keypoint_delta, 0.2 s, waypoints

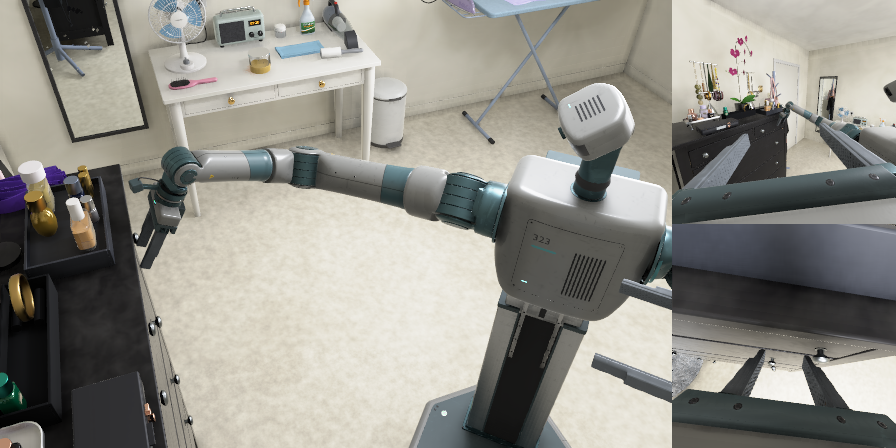R -465 1033 1034, -47 87 -17, -34 0 94, 68. L 397 689 543, -84 7 53, 52 -15 84, 128. Camera 1085, 0 67 74, 100 0 0

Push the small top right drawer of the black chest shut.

R545477517518503473496504531 L503500501500499500500499500
